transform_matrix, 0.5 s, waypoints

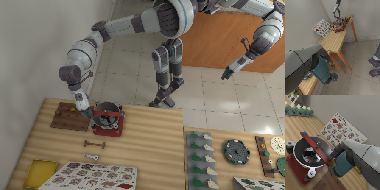R 41 -813 186, 0 0 -100, 92 -40 0, 22, tips 21 37 153, 34 79 155, 9 79 155. L 414 23 226, -2 -2 -100, 2 100 -2, 23, tips 21 -28 153, 22 -88 154, 9 -54 93. Base. Camera 552 -855 1113, -36 34 -87, 64 77 3
right matrix: 0.396 0.918 -0.001 0.041 0.918 -0.396 0.003 -0.813 0.003 -0.002 -1.000 0.186; gripper: 0.022; thumb: 0.021 0.037 0.153; index: 0.034 0.079 0.155; middle: 0.009 0.079 0.155
left matrix: -1.000 0.020 -0.023 0.414 0.021 1.000 -0.017 0.023 0.023 -0.018 -1.000 0.226; gripper: 0.023; thumb: 0.021 -0.028 0.153; index: 0.022 -0.088 0.154; middle: 0.009 -0.054 0.093
base: 0.000 0.000 0.000

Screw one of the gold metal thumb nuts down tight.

right matrix: 0.973 0.233 0.000 0.043 0.233 -0.973 0.002 -0.810 0.000 -0.002 -1.000 0.186; gripper: 0.001; thumb: 0.022 0.050 0.149; index: 0.033 0.072 0.153; middle: 0.009 0.072 0.152
left matrix: -1.000 0.020 -0.024 0.414 0.021 1.000 -0.018 0.023 0.024 -0.018 -1.000 0.225; index: 0.022 -0.089 0.154
